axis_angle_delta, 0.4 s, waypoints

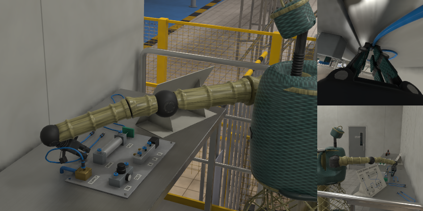R 908 -21 30, -41 -64 -65, 85 -53 0, 13. Base. Camera 526 1764 1036, 3 -92 -40, -100 -5 3

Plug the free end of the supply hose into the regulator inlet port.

position: -1.9 1.9 8.8; rotation: 0.51 -0.22 0.83 23.7; gripper: 0.0
base: 0.0 0.0 0.0
